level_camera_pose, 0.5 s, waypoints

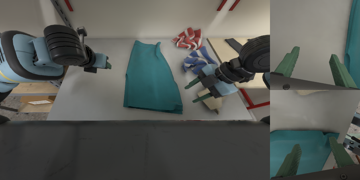R 247 353 164, -31 95 -7, 27 2 -96, 56. L -156 330 298, 7 86 50, 99 0 -13, 60. Base. Head 0 63. Camera 1189, 0 89 46, 100 0 0
R562588291469595493527502404056 L461582324507586550599500487060 B500500500 E500500

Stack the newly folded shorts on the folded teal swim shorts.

R563586306486599491550499414059 L461583324
